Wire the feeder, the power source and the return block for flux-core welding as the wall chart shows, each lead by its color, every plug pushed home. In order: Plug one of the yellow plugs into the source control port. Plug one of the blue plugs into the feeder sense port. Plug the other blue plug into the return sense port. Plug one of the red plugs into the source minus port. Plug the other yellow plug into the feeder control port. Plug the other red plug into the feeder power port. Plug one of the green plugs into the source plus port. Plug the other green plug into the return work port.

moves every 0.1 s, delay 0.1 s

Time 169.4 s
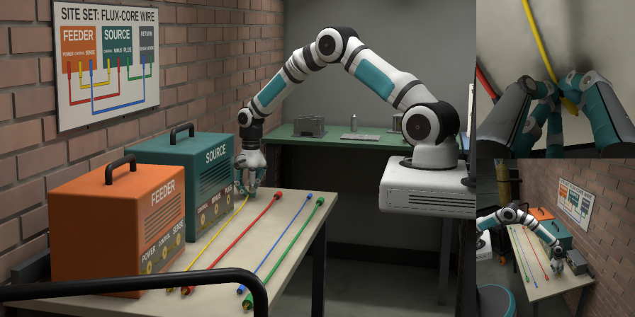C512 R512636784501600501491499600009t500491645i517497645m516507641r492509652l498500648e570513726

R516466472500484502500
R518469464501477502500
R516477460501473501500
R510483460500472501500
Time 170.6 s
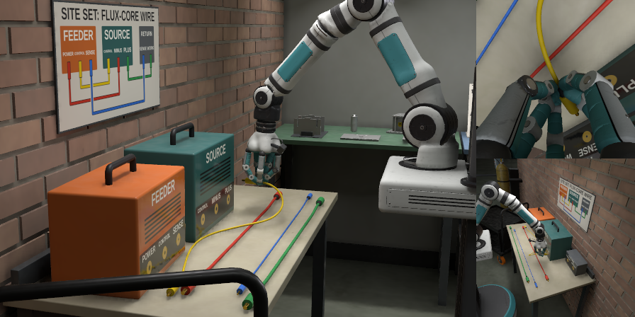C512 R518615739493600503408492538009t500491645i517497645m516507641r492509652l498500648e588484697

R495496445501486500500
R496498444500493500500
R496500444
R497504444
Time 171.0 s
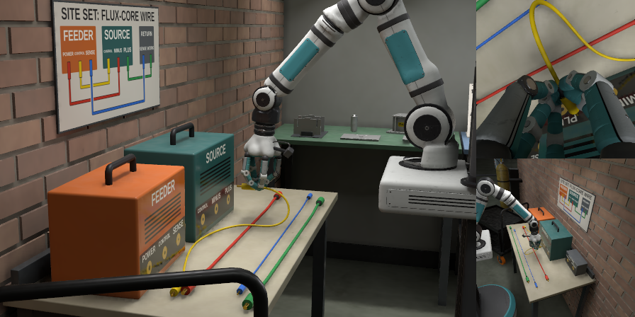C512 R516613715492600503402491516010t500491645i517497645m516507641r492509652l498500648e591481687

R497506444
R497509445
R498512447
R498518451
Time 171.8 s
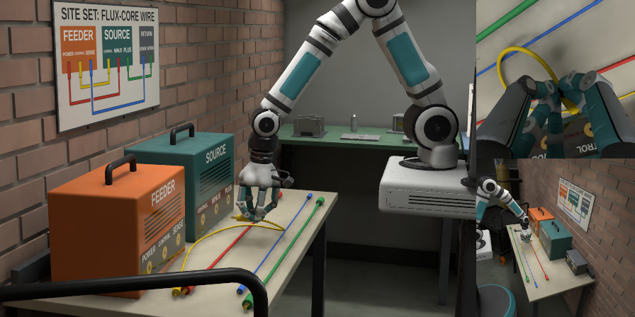C512 R512625673492600503402491516010t500491645i517497645m516507641r492509652l498500648e582484673

hold
R501499501
hold
hold
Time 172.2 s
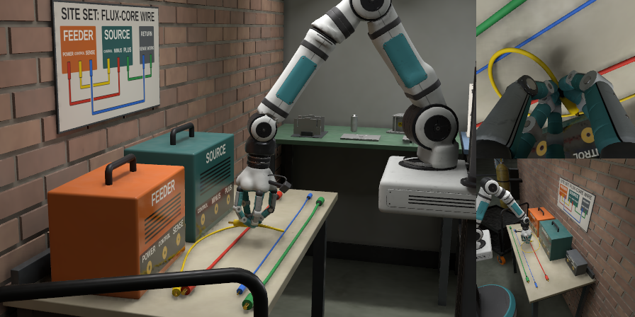C512 R511627672492600502402491516010t500491645i517497645m516507641r492509652l498500648e580485673

hold
R501499501
R501499502
hold
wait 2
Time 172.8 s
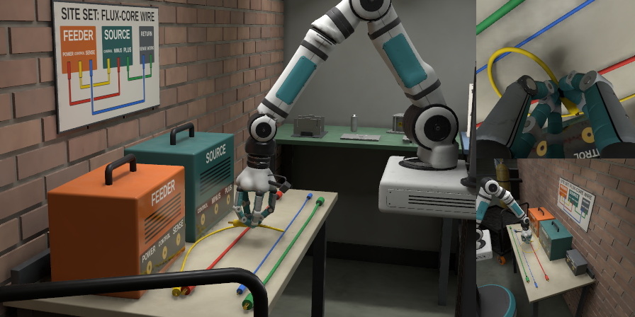C512 R511627672492600502402491516010t500491645i517497645m516507641r492509652l498500648e580485673

R491498503500502500500
R481497506500503500500
R476497508500503500500
R476497508500503501500
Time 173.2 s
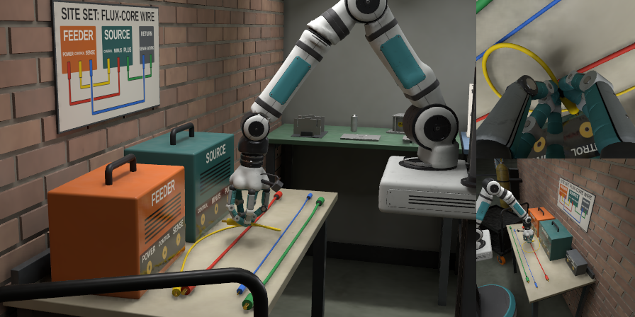C512 R505626674492600503402492519010t500491645i517497645m516507641r492509652l498500648e578486673

R477497507500503501500
R480498507
R487499505
R493500504
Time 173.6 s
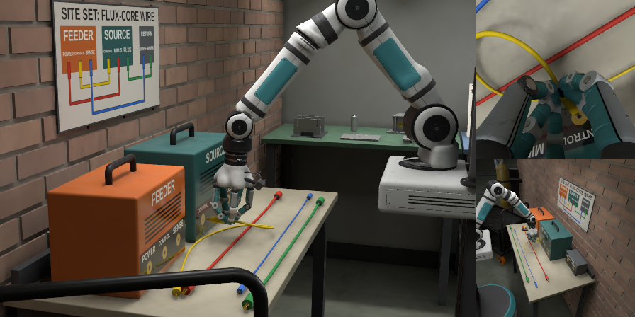C512 R495626677492600503403491522010t500491645i517497645m516507641r492509652l498500648e572490674

R497501503
R498501502
R499501502
R499500502
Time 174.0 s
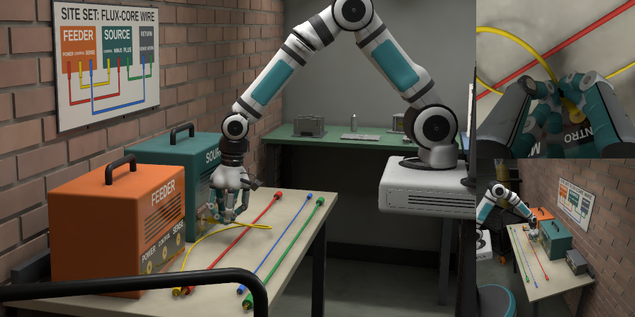C512 R493626678491600503403491522010t500491645i517497645m516507641r492509652l498500648e571491675

R498499502
R498499502
R499499501
hold
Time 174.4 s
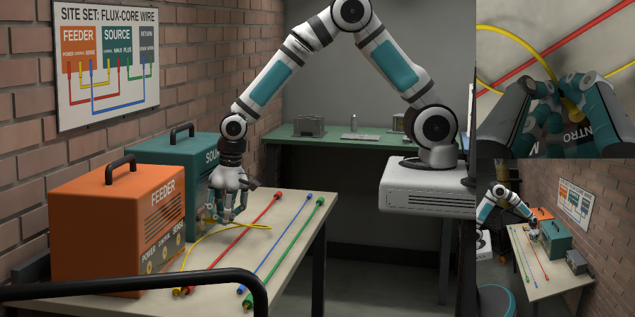C512 R492627678491600503403491522009t500491645i517497645m516507641r492509652l498500648e570492675

R500499501
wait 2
R500498501
R499498501
R498498501
R497498501
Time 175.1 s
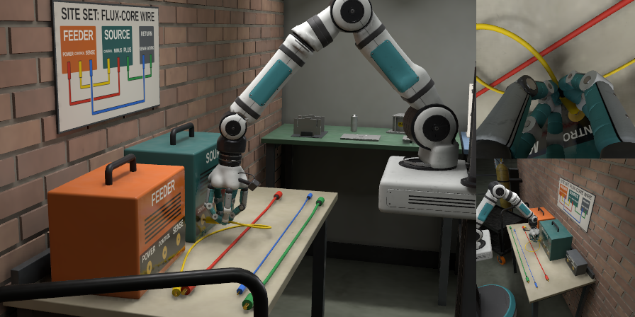C512 R492626678492600503403491522009t500491645i517497645m516507641r492509652l498500648e570492675

R495498502
R493498503
R491498504
R489497504
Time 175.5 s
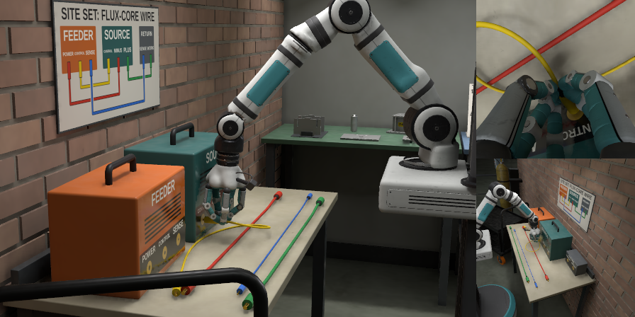C512 R491627678492600503403492522009t500491645i517496645m516507641r492508652l498500649e569493675

R488497504
R488498504
hold
hold
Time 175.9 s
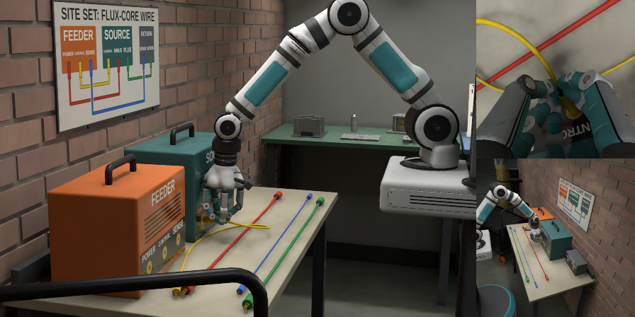C512 R490627679493600503403493521009t500490646i517495645m516505641r492507652l498499649e567494676

hold
R492497502
Rt500524483i469510476m481488484r529463463l538513467
R495497501t500515489i477507484m485493490r522474475l525509480
R498497500t500497497i495501496m494504499r506495490l500501494
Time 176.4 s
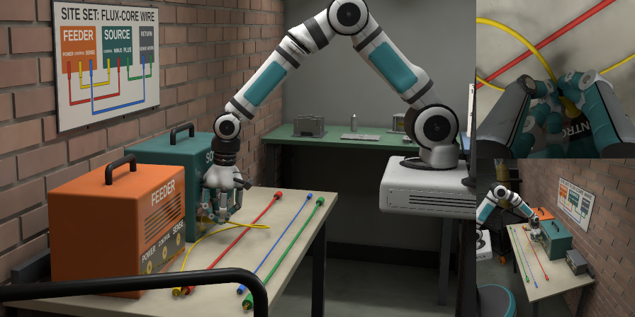C512 R489627679493600503403492521009t500490646i517495645m516505641r492507652l498499649e567494676

R501497499t500484500i508497501m501514504r492514496l479493498
R503497499500500501500t500482502i511497502m502516506r490518498l476492500
R504496499t500482503i511497502m503518507r494513498l479493501
R504495500t500487502i506498501m502516505r496509498
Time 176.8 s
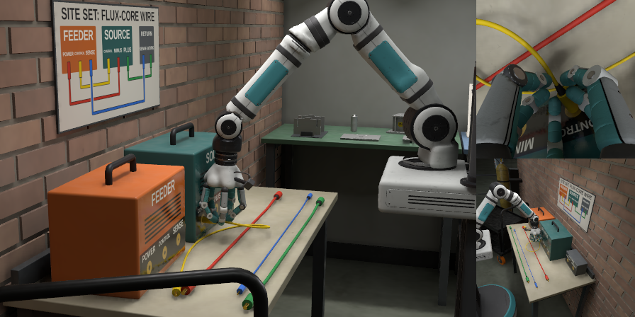C512 R490626679492600503403491521031t500476645i524492646m518515645r486517648l481493647e568493675

R506487499t500491501i501500500m499511502r497507498
R510478497500499500500t500495501i499500500m498502500r497507500
R517468492500491499500t500503500m498497499r498506500l499500500
R521464486500483499500t500506500r500500501
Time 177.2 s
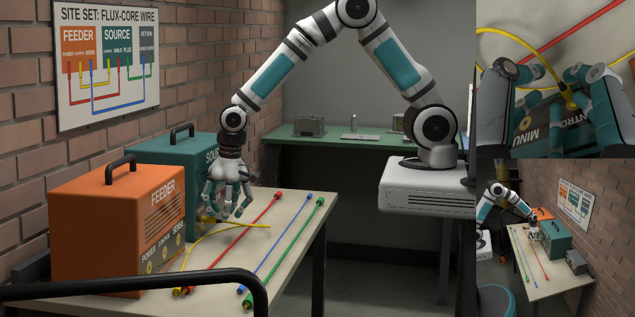C512 R493620677491600503402491519049t500465647i527491646m517526647r482525646l474491647e573489675

R518472476501477499500t500506500r501498501
R511485468501474498500r501497501
R505494466501472498500
R503497468500472499500
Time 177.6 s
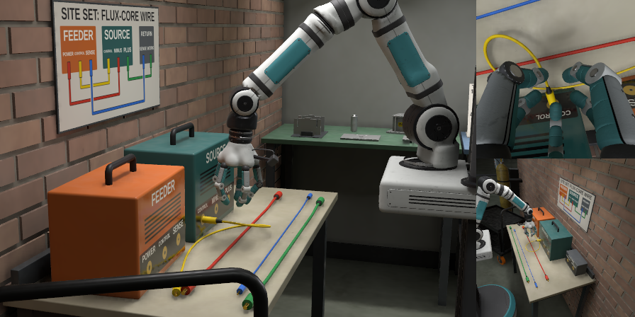C512 R499610666492600502402493484041t500472647i527491646m517523647r483524647l474491647e583483672

R503497469500472499500
R504498471500472499500
R503499472500472500500
R502499473500473500500
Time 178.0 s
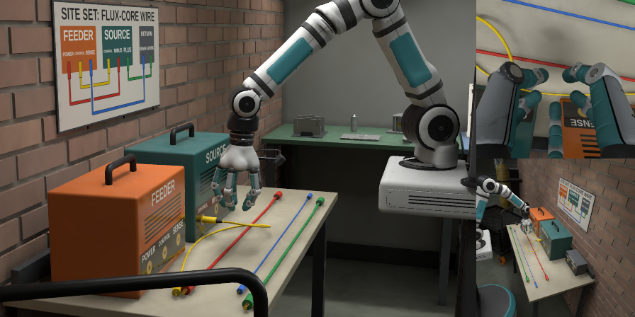C512 R500609652493600499417494444041t500472647i527491646m517523647r483523647l474491647e583483667

R503499473500473500500
R503500473500472500500
R503500473500472500500
R503500473499472500500
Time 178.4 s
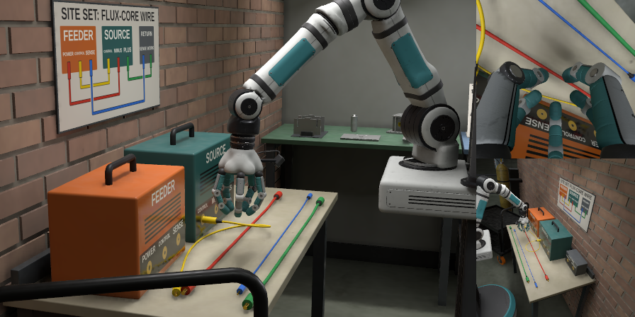C512 R501609640494600498447495415041t500472647i527491646m517523647r483523647l474491647e583484664

R503500473499472500500
R502500473500473500500
R502500472500473501500
R503501471499472501500
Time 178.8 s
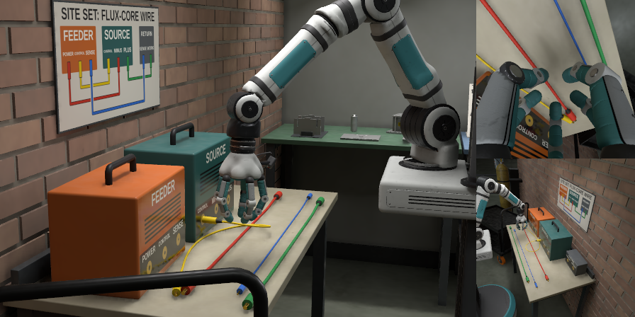C512 R502610628496600495486495401041t500472647i527491646m517523647r483523647l474491647e581486659

R503502470499472501500
R503501468499472501500
R504502465499473502500
R504503462499474502500
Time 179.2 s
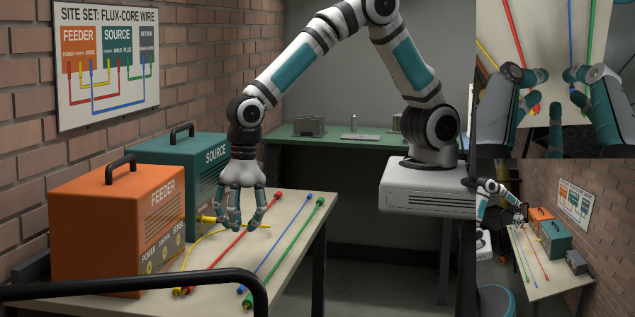C512 R503611614497600493528494404041t500472647i527491646m517523647r483523647l474491647e580488654

R504506458499477501500
R503508458499483501500
R502510469499491501500
R502510483
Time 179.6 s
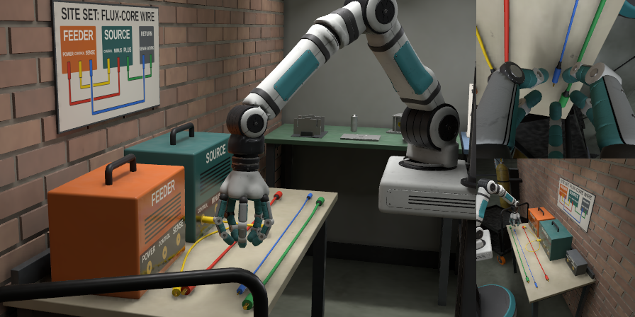C512 R504614596497600491556494417041t500472647i527491646m517523647r483523647l474491647e577492646

R502506494
hold
hold
hold
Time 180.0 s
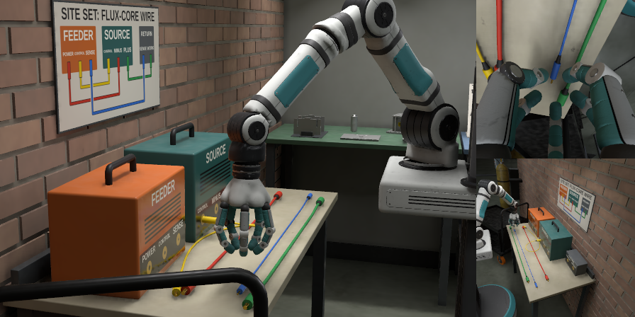C512 R504617593497600491556494418041t500472647i527491646m517523647r483523647l474491647e576494643

R502508501500498500500t500502500i499501500m499498500r501498500l502501500
R503518501500495501500t500502499m499499499r501499499l502501499
R504527501500492501500t500505498i494502498m496495498r504495498l507502498
R505531501500491501500t500502500i499500500m499499500r501499500l501500500
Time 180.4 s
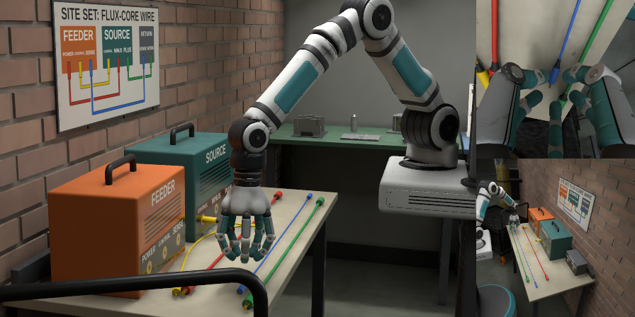C512 R505622593497600491561495421037t500474646i526492646m516522646r484522646l475492646e574496643

R503529501500494501500t500500501i499500500l501500500
R502522501t500503499i496501498m498497498r503496498l504501498
R501516501t500501500i501500500m500500501r500499500l499500500
R501512501500501500500t500503499i496501499m498497499r503496499l504501499
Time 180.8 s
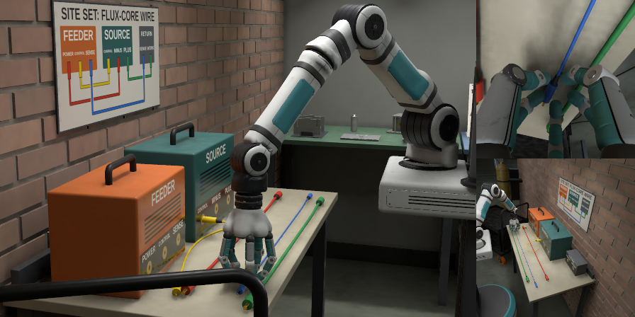C512 R505633593497600491566495425033t500476646i523492646m514520646r486520646l478493646e570501640

R502507500500505500500t500499501i502499502m501502502r499502502l498500502
R503502500500510499500t500503501i498501501m499498501r501499501l502501501
R503500500500510499500t500503501i496502501m497497501r501497501l497500501
R503501500500507500500t500504500r502496500
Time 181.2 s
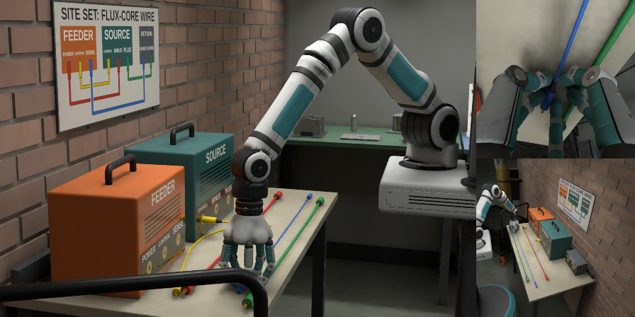C512 R506637593497600491559494419028t500479647i521493646m514517646r487519647l478493647e569503639

Rt500505500i496501500m496497500r503495500
R502502500t500505500i496501500m496496500r503495500l499500500
Rt500501499i498501499m498498499r502497498l503501499
Rt500505498i493502497m495494497r504493496l509503497
